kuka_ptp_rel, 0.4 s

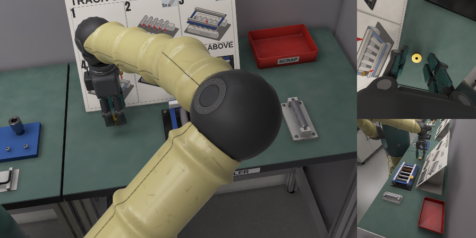R joints 127 10 72 111 122 69 -59, 526 178 899, 0 0 -100, -52 -85 0, 47. Torso joints 430. Camera 219 -543 1700, 38 55 -74, 77 -63 -7

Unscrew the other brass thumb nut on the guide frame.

PTP_REL {A1 1.31, A2 2.72, A3 1.63, A4 -3.47, A5 2.38, A6 5.10, A7 -4.20}
